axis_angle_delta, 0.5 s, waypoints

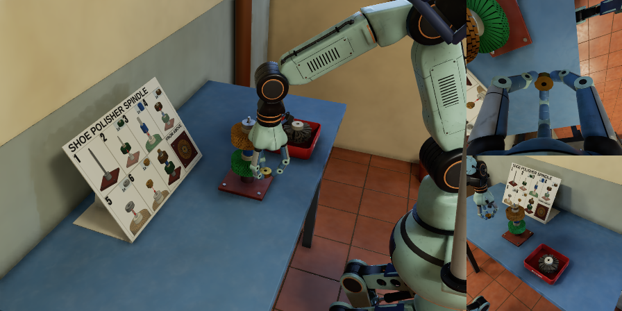R 379 182 152, 0 0 -100, -73 68 0, 24, tips 0 -20 146, 17 9 146, -18 10 146. Camera 56 994 815, 37 -73 -58, -89 -46 0

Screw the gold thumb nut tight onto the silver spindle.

position: 5.8 -6.0 9.1; rotation: -0.01 0.00 1.00 25.7; gripper: 0.9; thumb: 0.0 1.8 -1.0; index: -2.6 -1.4 -1.7; middle: 2.6 -1.5 -1.7
